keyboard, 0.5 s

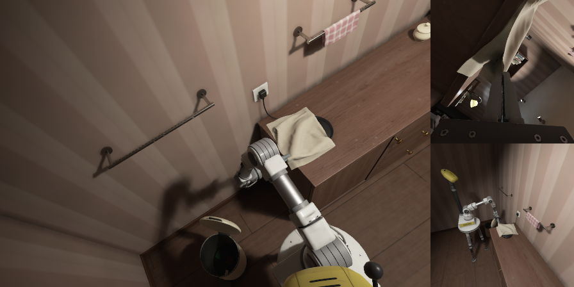R 81 1122 570, 90 12 43, -15 -83 54, 2. Camera 1973, -20 83 52, 97 23 0

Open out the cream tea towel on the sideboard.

> d1 s7 k1 x2
